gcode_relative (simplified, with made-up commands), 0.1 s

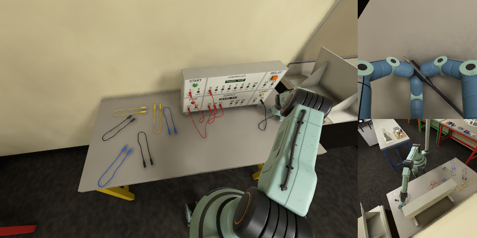R 515 -576 5, 19 -49 -85, -32 79 -53, 11, tips 0 -14 130, 12 6 132, -12 6 132. Base. Head -9 54. Camera 40 199 762, 58 -9 -81, -15 -99 0

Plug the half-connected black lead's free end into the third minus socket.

G91 G1 X-0.3 Y0.7 Z3.1 A0.0 B0.0 C0.0 S0.0
